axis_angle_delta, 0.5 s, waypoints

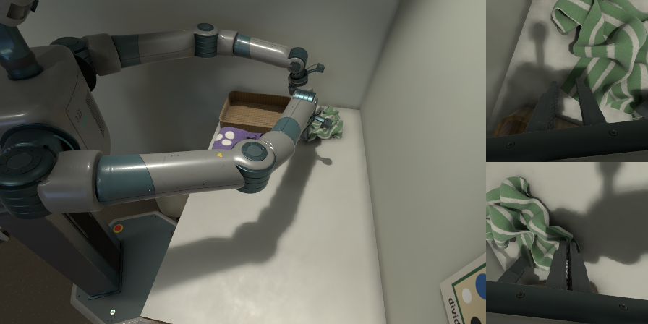R 811 90 27, 30 33 -90, -79 -44 -42, 3. L 860 219 27, 26 -1 -97, 8 -100 3, 31. Base. Camera 387 -646 772, 15 66 -74, 97 -24 -1

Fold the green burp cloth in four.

right position: 0.0 0.0 0.0; rotation: 0.15 0.40 -0.90 1.0; gripper: 0.3
left position: 0.0 0.0 -0.2
base: 0.0 0.0 0.0
